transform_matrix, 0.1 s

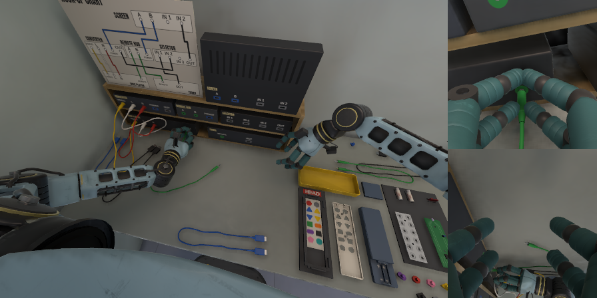R 500 -70 917, -7 50 -87, -99 -13 0, 50, tips 18 -33 131, 19 33 131, -19 33 131, -19 -33 131. L 537 312 856, 97 12 -23, 7 -98 -21, 0, tips 19 5 129, 19 -5 130, -19 -10 130, -19 9 130. Base. Head 17 54. Camera 120 22 1423, 56 17 -81, 29 -96 0
right matrix: 0.116 -0.991 -0.067 0.500 -0.858 -0.134 0.497 -0.070 -0.501 0.000 -0.865 0.917; gripper: 0.050; thumb: 0.018 -0.033 0.131; index: 0.019 0.033 0.131; middle: -0.019 0.033 0.131; ring: -0.019 -0.033 0.131
left matrix: 0.245 0.070 0.967 0.537 -0.183 -0.976 0.117 0.312 0.952 -0.205 -0.226 0.856; gripper: 0.000; thumb: 0.019 0.005 0.129; index: 0.019 -0.005 0.130; middle: -0.019 -0.010 0.130; ring: -0.019 0.009 0.130
base: 0.000 0.000 0.000
head: 0.298 0.950

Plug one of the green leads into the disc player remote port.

right matrix: 0.115 -0.991 -0.068 0.501 -0.858 -0.134 0.496 -0.070 -0.501 0.001 -0.866 0.916
left matrix: 0.240 0.069 0.968 0.540 -0.185 -0.976 0.115 0.314 0.953 -0.207 -0.222 0.856; thumb: 0.019 -0.011 0.120; index: 0.019 0.021 0.113; middle: -0.019 0.019 0.113; ring: -0.019 -0.019 0.113
